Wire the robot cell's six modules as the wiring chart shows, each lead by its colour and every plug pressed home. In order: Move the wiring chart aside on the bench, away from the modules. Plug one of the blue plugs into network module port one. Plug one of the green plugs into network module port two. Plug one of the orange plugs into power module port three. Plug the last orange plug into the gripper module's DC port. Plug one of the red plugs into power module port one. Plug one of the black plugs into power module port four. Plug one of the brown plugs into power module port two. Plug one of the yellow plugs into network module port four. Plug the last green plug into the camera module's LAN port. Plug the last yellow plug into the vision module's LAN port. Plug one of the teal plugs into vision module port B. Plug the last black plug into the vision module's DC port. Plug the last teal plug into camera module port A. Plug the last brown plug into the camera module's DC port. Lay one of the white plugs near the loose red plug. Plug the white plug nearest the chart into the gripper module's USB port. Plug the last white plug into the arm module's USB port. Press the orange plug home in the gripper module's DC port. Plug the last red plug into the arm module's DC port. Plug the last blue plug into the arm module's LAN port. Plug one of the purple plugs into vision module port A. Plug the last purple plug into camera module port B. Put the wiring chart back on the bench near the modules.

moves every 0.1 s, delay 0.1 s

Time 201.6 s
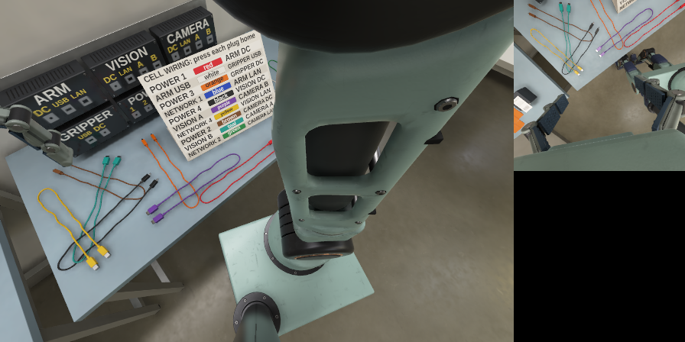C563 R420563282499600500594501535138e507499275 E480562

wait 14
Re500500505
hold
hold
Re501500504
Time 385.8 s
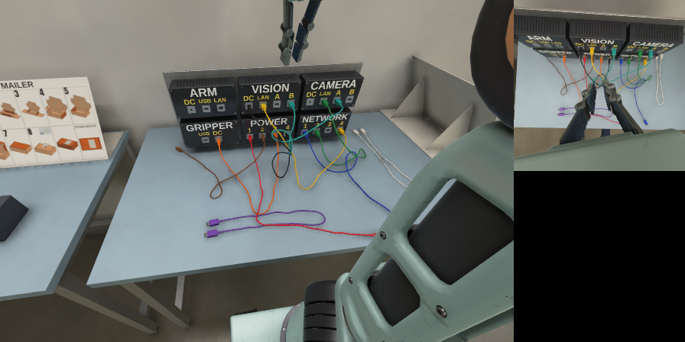C545 R517536381496592540589486543018e537502272 E492545

R451511495498492498500
R453514495497492498500
R455517495496492498500
R457519494496492499500e486502509
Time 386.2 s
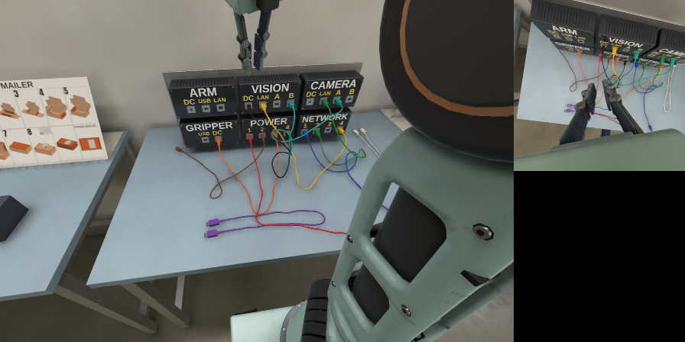C545 R496541379495593536583483553018e528502274 E492545

R459522494495492499500e491502510
R462524493495493500500e491502512
R463524493494493500500e490503511
R468521491494493501500e491503511
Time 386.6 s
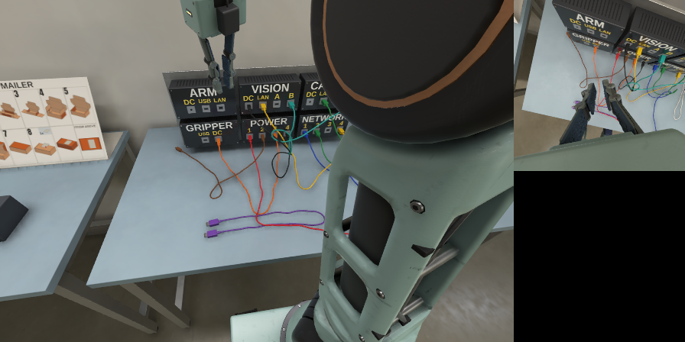C545 R479551376494596529576486563018e522503278 E492545

R472520492495494501500e494503511
R475519492495495501500e496503511
R479517493495496502500e496503511
R481515493495496502500e497503510
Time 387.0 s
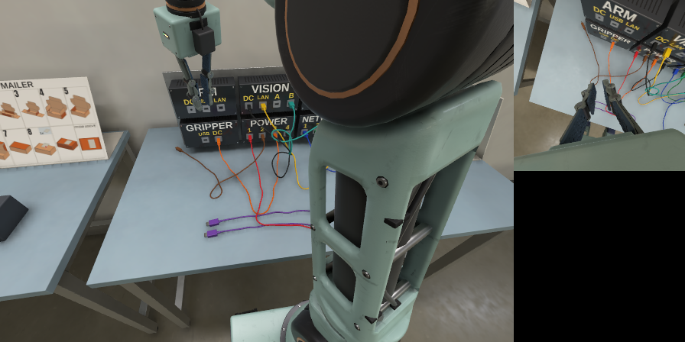C545 R466560372491598520571492570018e518505284 E492545

R484513493496497502500e498502509
R486511494496497502500e499502507
R490508495497497501500e499501506
R492505497498498501500e500501505
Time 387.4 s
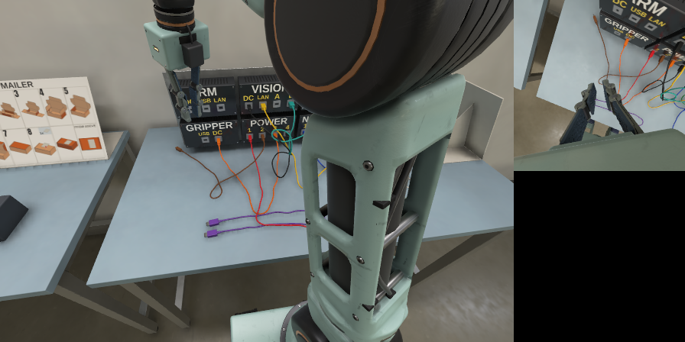C545 R460565369488598513567498574018e517506287 E492545

R495504498
R498502499
R499500499
hold
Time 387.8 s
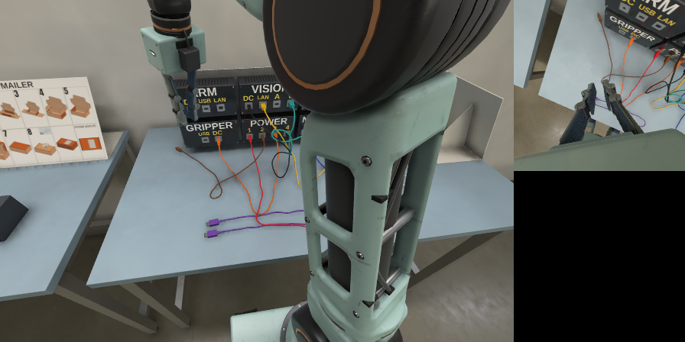C545 R458566368487598512566499575018e517506289 E492545

R500500500499500500500
hold
R499503503500500501500
R496512512503499503500
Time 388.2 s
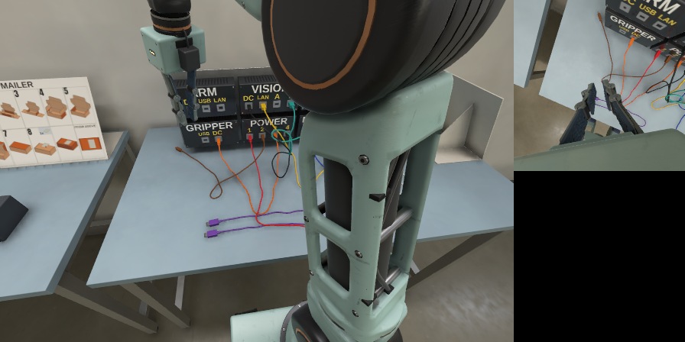C545 R458566368487599511566500575018e517506289 E492545

R493524524505498505500
R490534536506497507500
R487542544508496509497
R486546547508496511500
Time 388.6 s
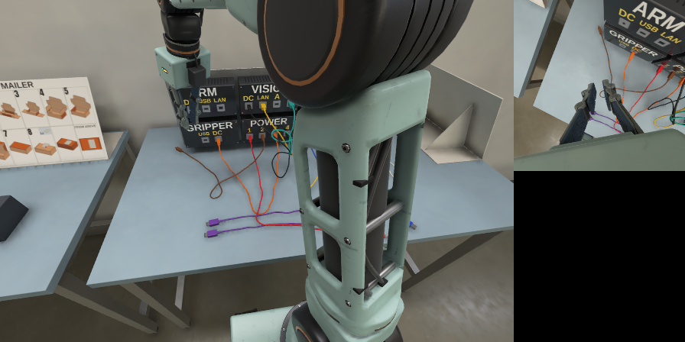C545 R454578381478596518563500577018e516507293 E492545

R487545545508497511500
R490548538508497509500
R492549528506498507500
R495541514
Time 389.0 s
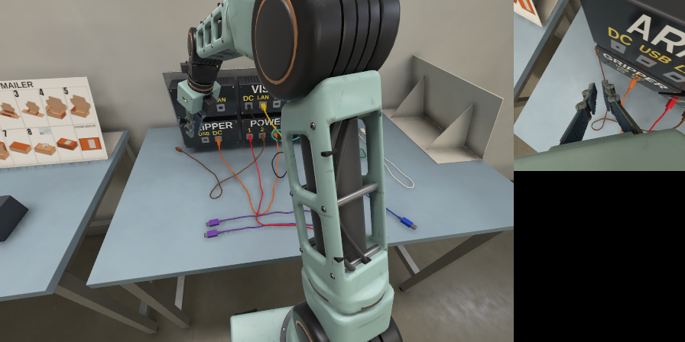C545 R448599398464590525559501581015e514513305 E492545

R499531504
R500514499
hold
hold
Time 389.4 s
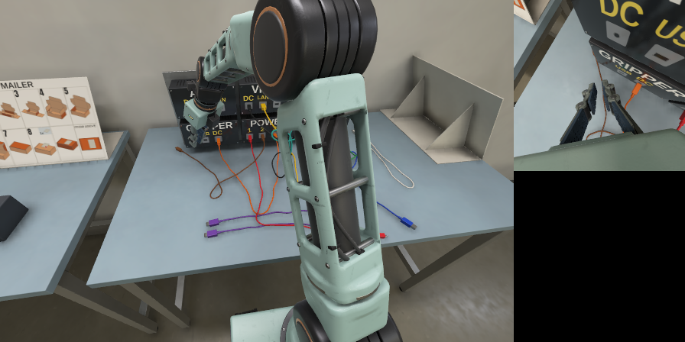C545 R447610401462589527559501581015e514516311 E492545

R500500500
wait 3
R496515503500501500500
R491529507500502500500
R489538509500503500500
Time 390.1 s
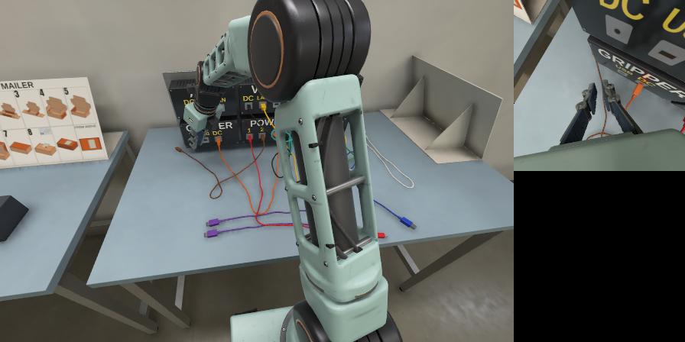C545 R446614402463589527560501580015e513517312 E492545

R490538509501503500500
R493533506501502500500
R497525503
R499518500500501500500
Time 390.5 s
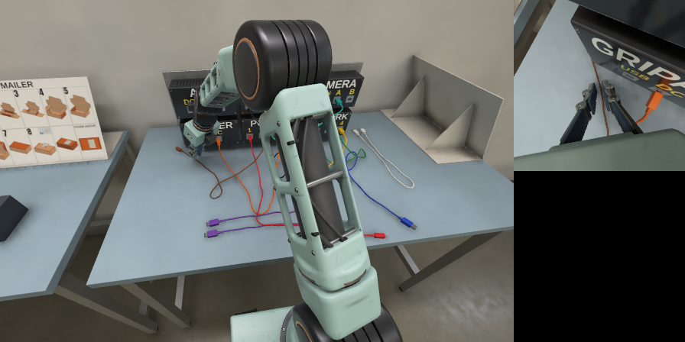C545 R442629405463588529563500578015e508523319 E492545

R500514500
R500508500
hold
R500504500
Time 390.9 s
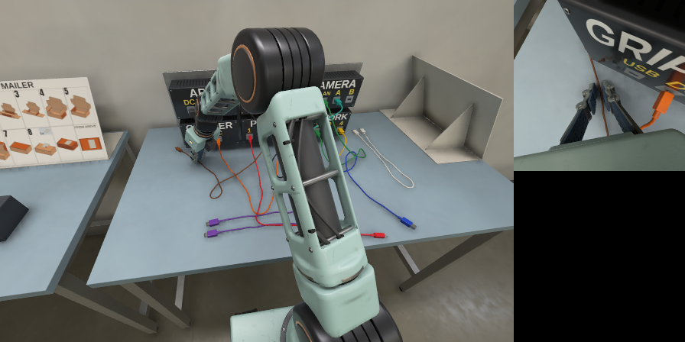C545 R442634405464588530563500577015e507526322 E492545

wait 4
R500503500500500500493
R500502500500500500493
R500502500499500500493
R499501499499500500494
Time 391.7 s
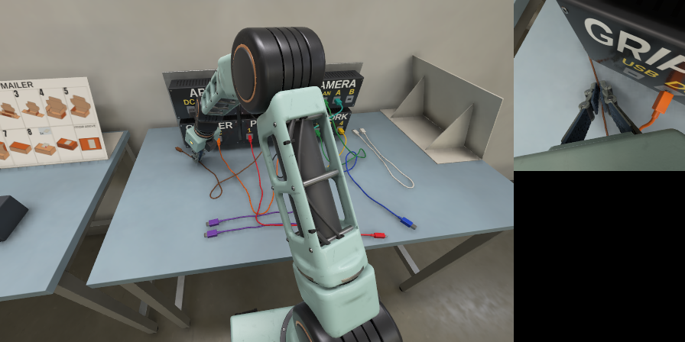C545 R442634405464588530563500577006e507526321 E492545

hold
hold
hold
hold
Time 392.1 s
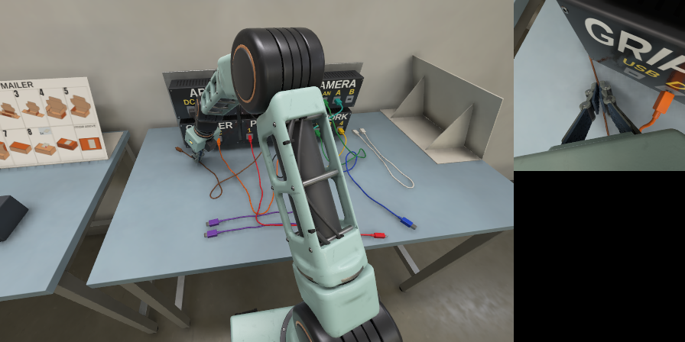C545 R442634405464588529563500577003e507526322 E492545

hold
R502495491500503500500
R504490481500506500500
R502491472501511500500
R497497468500515499500
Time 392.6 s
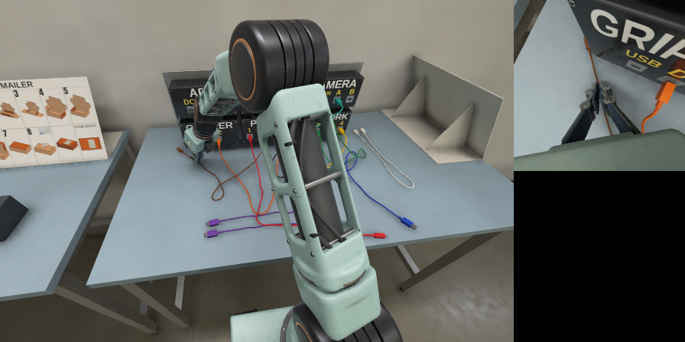C545 R443632401465588531567501574003e507522317 E492545

R495500466500517499500
R496500466500517499500
R497503472500514499500
R497507480500510499500
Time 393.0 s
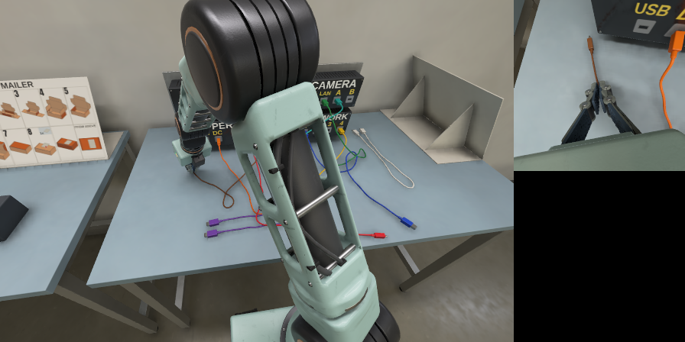C545 R442631386473588539583501556003e499516301 E492545

R499506490
R500502497499501500500
hold
R499500500500500500500
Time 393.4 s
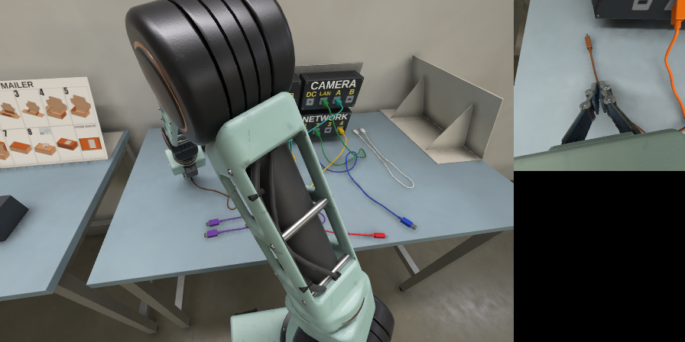C545 R441633380477588541587500549003e494516295 E492545

hold
hold
hold
R500498500500500500513
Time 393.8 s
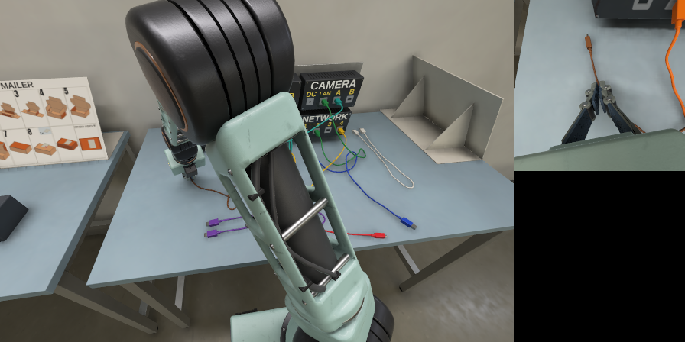C545 R441633380477588541587500548003e494516295 E492545

R500494500500500500514
R501482499
R502470496500500500510
R505460490
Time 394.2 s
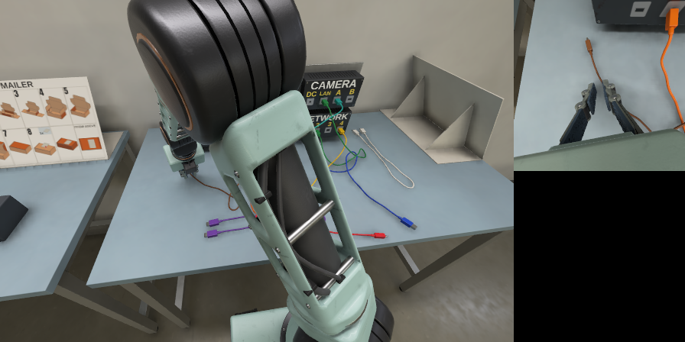C545 R441628380477588541587500549019e495514294 E492545

R507459486500500500505
R507466487
R505477491
R502490497
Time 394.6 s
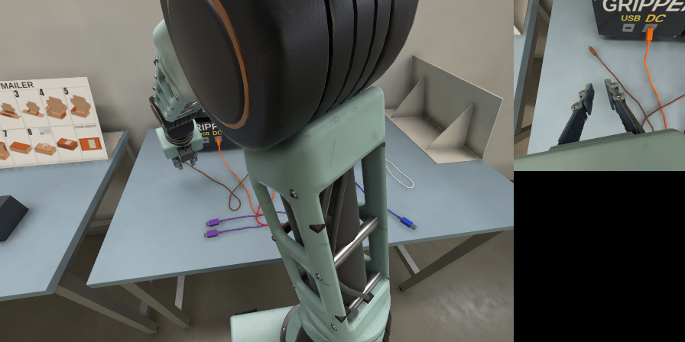C545 R444612375477588541587501549028e505508285 E492545

R500497499
hold
hold
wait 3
R495497514502494501500
